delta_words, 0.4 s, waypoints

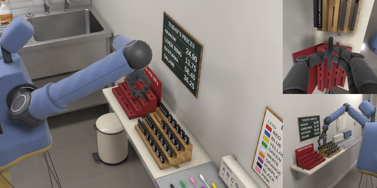R 15 1261 1800, 32 94 12, -87 34 -37, 7, tips 0 -15 175, 15 14 178, -15 14 178. Base. Camera 1449, 0 58 82, 100 -1 0

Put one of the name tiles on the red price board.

R left 83 down 21 away 123 tipnear 4 tipleft 9 close 7t500511495i500490496m500490496 B500500500
